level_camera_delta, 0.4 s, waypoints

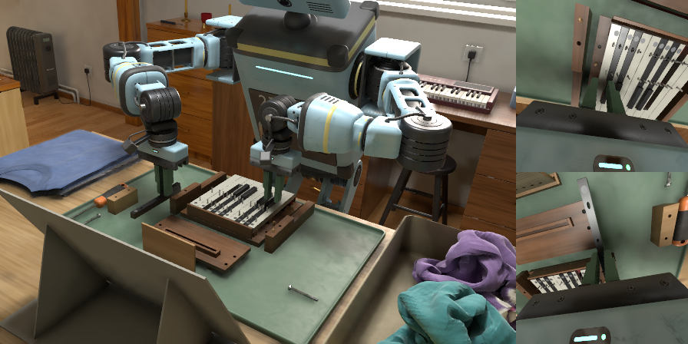R -190 549 994, 1 100 1, -85 0 53, 10. L 65 558 1005, 0 100 0, -85 0 52, 17. Base. Camera 649, 2 44 90, 100 -5 0

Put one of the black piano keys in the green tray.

R468558481499500501490 L494499517500501500497 B500500500
